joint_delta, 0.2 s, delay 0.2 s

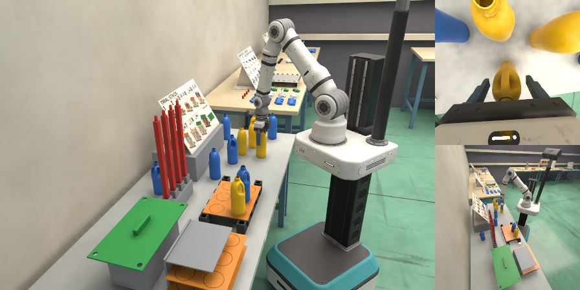R joints 81 40 129 0 11 157, 125 -391 104, 0 0 -100, -84 -54 0, 80. Torso joints 549. Base. Camera 1151 886 868, -45 -78 -43, -85 52 -5

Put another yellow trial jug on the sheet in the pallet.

R500500500500500500497
